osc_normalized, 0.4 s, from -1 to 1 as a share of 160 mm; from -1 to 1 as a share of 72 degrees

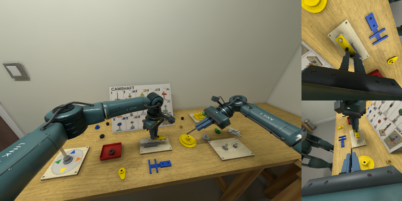R 500 -242 964, -12 81 -58, 99 14 -1, 4. L 508 -22 901, 0 0 -100, -77 64 0, 15. Base. Camera 121 -1 1311, 89 -1 -46, -1 -100 0

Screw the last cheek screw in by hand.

[0.000, 0.000, 0.000, 0.000, 0.000, 0.000, 0.99, 0.003, -0.003, -0.005, 0.000, -0.001, 0.090, 0.72, 0.000, 0.000, 0.000]
